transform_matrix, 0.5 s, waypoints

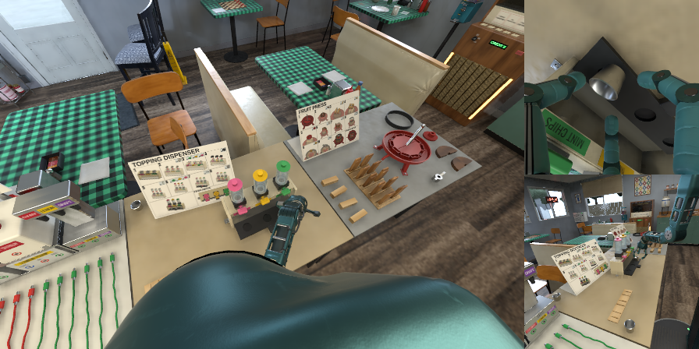R 404 -315 70, 33 -6 -94, -27 95 -16, 69, tips 0 -43 152, 37 21 153, -37 21 153. Base. Head -25 55. Camera 96 -31 923, 52 -24 -82, -42 -91 0
matrix: -0.905 -0.266 0.332 0.404 -0.303 0.951 -0.065 -0.315 -0.299 -0.159 -0.941 0.070; gripper: 0.069; thumb: 0.000 -0.043 0.152; index: 0.037 0.021 0.153; middle: -0.037 0.021 0.153
base: 0.000 0.000 0.000
head: -0.438 0.959

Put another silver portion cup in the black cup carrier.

matrix: -0.904 -0.284 0.319 0.377 -0.319 0.946 -0.062 -0.261 -0.284 -0.158 -0.946 0.096; gripper: 0.054; thumb: 0.000 -0.036 0.151; index: 0.027 0.016 0.150; middle: -0.027 0.015 0.150
